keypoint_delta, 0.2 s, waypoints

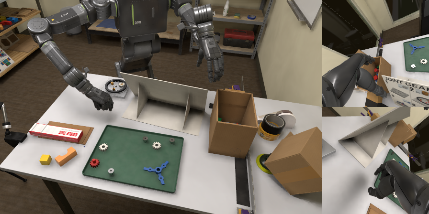R -269 783 841, 0 100 0, 100 0 -8, 28, tips 15 17 124, 15 76 125, 7 44 74, -10 40 66, -22 39 60. L 193 520 791, 0 100 0, -36 0 93, 96, tips 15 12 123, 21 -106 124, 4 -106 125, -13 -107 122, -28 -104 102. Base. Camera 871, 1 67 74, 100 -2 0

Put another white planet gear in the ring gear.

R506499446510501513493501484t500500500i500500500m500500499r500500500l500500499 L500500500 B500500500
